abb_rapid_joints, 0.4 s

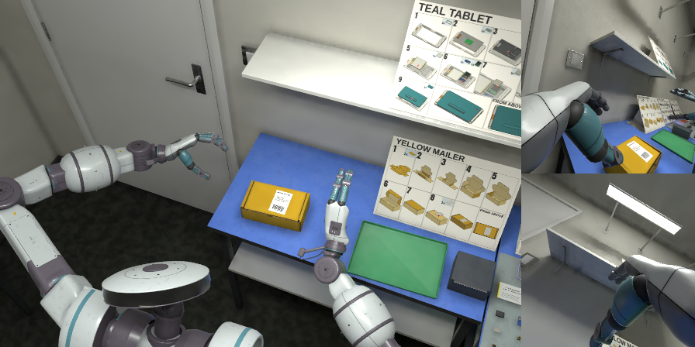R joints 58 69 -28 134 133 49 -77, 732 -306 1076, 99 3 -14, 14 1 99, 119, tips 21 -14 152, 30 128 154, 6 131 155. L joints 151 63 -124 108 22 19 118, 764 147 1018, 1 -85 -53, -85 27 -45, 91, tips 21 -2 153, 30 -113 154, 6 -114 155. Torso joints 282. Base. Camera -277 -493 2487, 56 25 -79, 34 -94 -6
T_ROB_R: MoveAbsJ [57.7,69.3,-27.8,133.5,132.8,49.5,-77.5], vmax, fine, tool0;
T_ROB_R: g_MoveTo 119.0;
T_ROB_R: Set_thumb [21.4,-13.7,151.9];
T_ROB_R: Set_index [30.1,127.8,154.2];
T_ROB_R: Set_middle [5.6,130.5,155.0];
T_ROB_L: MoveAbsJ [150.7,63.2,-123.8,107.6,22.3,18.8,117.8], vmax, fine, tool0;
T_ROB_L: g_MoveTo 90.9;
T_ROB_L: Set_thumb [21.3,-2.3,153.3];
T_ROB_L: Set_index [30.1,-113.4,154.3];
T_ROB_L: Set_middle [5.6,-113.9,154.7];
Set_torso [281.7];
Set_base [0.0,0.0,0.0];

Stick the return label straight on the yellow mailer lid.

T_ROB_R: MoveAbsJ [57.8,69.2,-27.9,133.6,132.9,49.7,-77.9], vmax, fine, tool0;
T_ROB_R: g_MoveTo 118.8;
T_ROB_R: Set_thumb [21.4,-13.7,152.1];
T_ROB_R: Set_index [30.1,129.3,153.9];
T_ROB_R: Set_middle [5.6,130.7,154.9];
T_ROB_L: MoveAbsJ [150.8,63.1,-124.1,107.5,22.3,19.2,117.9], vmax, fine, tool0;
T_ROB_L: g_MoveTo 110.0;
T_ROB_L: Set_thumb [21.3,7.2,153.3];
T_ROB_L: Set_index [30.1,-123.1,154.4];
T_ROB_L: Set_middle [5.6,-123.0,154.7];
Set_base [0.1,0.0,0.0];
